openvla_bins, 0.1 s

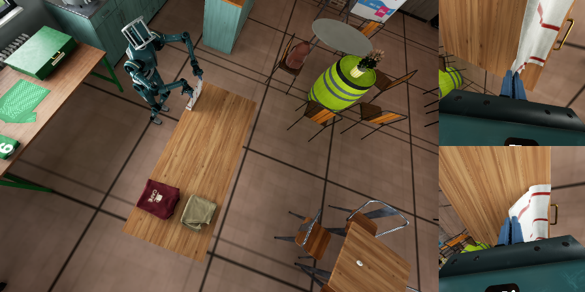R -303 -536 1986, 26 47 85, -90 -20 38, 3. L -211 -765 2083, 26 47 84, -90 -19 39, 2. Base. Camera 2724, 15 -34 -93

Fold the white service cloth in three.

133 132 133 127 129 128 0 133 132 134 127 130 127 2 128 128 128
